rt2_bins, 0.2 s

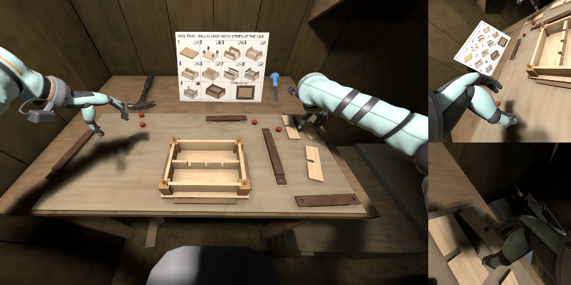R 577 -366 56, 1 2 -100, 21 -98 -2, 56, tips 13 5 105, 20 73 106, 6 73 105. L 445 281 183, 0 -1 -100, -86 50 0, 60, tips 13 -3 105, 20 -76 105, 6 -76 105. Base. Head 1 42. Camera 153 1 463, 63 1 -77, 1 -100 0

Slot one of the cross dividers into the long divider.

0 135 113 124 126 132 115 79 128 128 128 128 128 128 128 128 128 128 128 128 128 128 128 64 128 128 128 128 128 128 128 128 128 128 128 128 128 128
